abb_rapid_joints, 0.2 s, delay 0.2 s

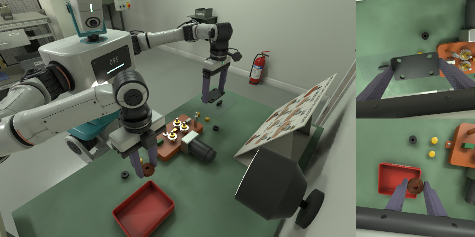R joints 101 52 -85 97 -81 103 -117, 469 -275 139, 0 0 -100, 29 96 0, 39. L joints 101 32 -85 81 -83 102 34, 522 175 146, 0 0 -100, -29 -96 0, 111. Torso joints 241. Base. Camera 692 -508 575, -35 69 -64, 89 45 -1
T_ROB_R: MoveAbsJ [101.3,51.8,-85.1,96.7,-81.2,102.8,-117.1], vmax, fine, tool0;
T_ROB_R: g_MoveTo 39.1;
T_ROB_L: MoveAbsJ [100.7,32.0,-84.5,81.1,-82.7,102.0,33.6], vmax, fine, tool0;
T_ROB_L: g_MoveTo 111.5;
Set_torso [241.1];
Set_base [0.0,0.0,0.0];

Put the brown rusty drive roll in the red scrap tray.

T_ROB_R: MoveAbsJ [96.3,57.3,-86.4,92.1,-86.6,98.8,-128.1], vmax, fine, tool0;
T_ROB_R: g_MoveTo 1.5;
T_ROB_L: MoveAbsJ [100.7,31.9,-84.5,81.1,-82.7,102.0,33.6], vmax, fine, tool0;
T_ROB_L: g_MoveTo 101.5;
